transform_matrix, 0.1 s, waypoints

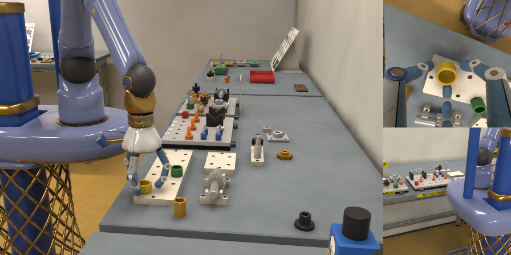R 333 -305 21, 0 0 -100, 17 99 0, 52, tips 0 -34 146, 29 17 146, -29 17 146. Base. Camera 578 -1182 446, -14 94 -30, 99 14 -1
matrix: -0.986 0.166 -0.002 0.333 0.166 0.986 -0.002 -0.305 0.002 -0.003 -1.000 0.021; gripper: 0.052; thumb: 0.000 -0.034 0.146; index: 0.029 0.017 0.146; middle: -0.029 0.017 0.146
base: 0.000 0.000 0.000

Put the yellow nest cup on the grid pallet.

matrix: -0.986 0.166 -0.002 0.333 0.166 0.986 -0.003 -0.305 0.002 -0.003 -1.000 0.021; gripper: 0.046; thumb: 0.000 -0.030 0.146; index: 0.025 0.015 0.146; middle: -0.025 0.015 0.146
